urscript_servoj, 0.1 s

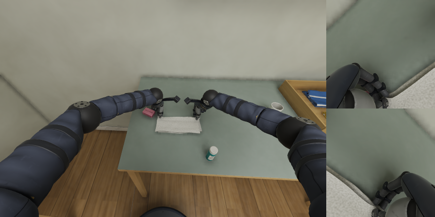R joints 63 31 -85 66 56 -54 43, 634 -199 24, -24 0 -97, 97 2 -24, 3, tips 16 39 124, 24 57 125, 6 58 125, -10 43 56, -22 42 51. L joints 70 5 -99 48 62 -54 53, 644 18 25, -24 1 -97, -97 5 24, 0, tips 16 -43 123, 24 -57 125, 5 -55 124, -10 -43 56, -22 -42 51. Torso joints 809. Base. Head 0 49. Camera 128 0 678, 66 0 -75, 0 -100 0
servoj([1.0984, 0.5376, -1.4826, 1.1511, 0.9708, -0.9489, 0.7544]) # right
rq_move(246) # right
set_thumb([0.016, 0.039, 0.124]) # right
set_index([0.024, 0.057, 0.125]) # right
set_middle([0.006, 0.058, 0.125]) # right
set_ring([-0.010, 0.043, 0.056]) # right
set_little([-0.022, 0.042, 0.051]) # right
servoj([1.2193, 0.0836, -1.7230, 0.8448, 1.0785, -0.9377, 0.9293]) # left
rq_move(255) # left
set_thumb([0.016, -0.043, 0.123]) # left
set_index([0.024, -0.057, 0.125]) # left
set_middle([0.005, -0.055, 0.124]) # left
set_ring([-0.010, -0.043, 0.056]) # left
set_little([-0.022, -0.042, 0.051]) # left
set_torso([0.809])
set_base([0.000, 0.000, 0.0000])
set_head([-0.0006, 0.8500])

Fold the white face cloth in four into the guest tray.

servoj([1.1008, 0.5306, -1.4807, 1.1367, 0.9804, -0.9514, 0.7424]) # right
rq_move(255) # right
set_thumb([0.016, 0.049, 0.119]) # right
set_index([0.023, 0.053, 0.123]) # right
set_middle([0.006, 0.053, 0.122]) # right
set_ring([-0.010, 0.042, 0.059]) # right
set_little([-0.021, 0.040, 0.054]) # right
servoj([1.2199, 0.0789, -1.7202, 0.8316, 1.0831, -0.9367, 0.9189]) # left
set_thumb([0.016, -0.050, 0.119]) # left
set_index([0.022, -0.052, 0.123]) # left
set_middle([0.006, -0.052, 0.123]) # left
set_ring([-0.010, -0.041, 0.060]) # left
set_little([-0.022, -0.040, 0.053]) # left
